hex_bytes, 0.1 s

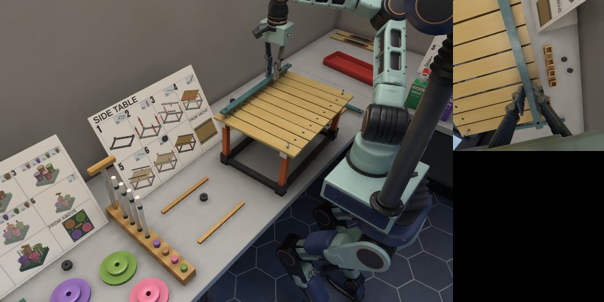R 161 635 1118, 0 100 0, -78 0 63, 19. Base. Camera 880, 0 67 74, 100 0 0

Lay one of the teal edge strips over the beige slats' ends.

7FA7FC8268177E97EDFFF800800800
